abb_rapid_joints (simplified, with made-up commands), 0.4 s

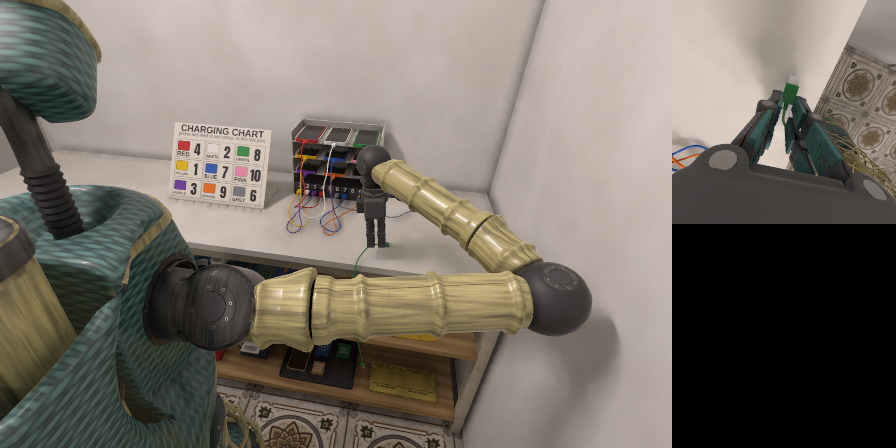R joints 137 85 54 130 95 100 -49, 506 -457 819, 1 -11 -99, -100 -4 0, 15. Torso joints 406. Base. Camera -329 -453 1392, 84 11 -54, 15 -99 3
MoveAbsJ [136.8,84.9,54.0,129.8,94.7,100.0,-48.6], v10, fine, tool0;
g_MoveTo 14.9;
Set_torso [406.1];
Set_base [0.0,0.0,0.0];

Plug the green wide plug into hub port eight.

g_MoveTo 5.5;
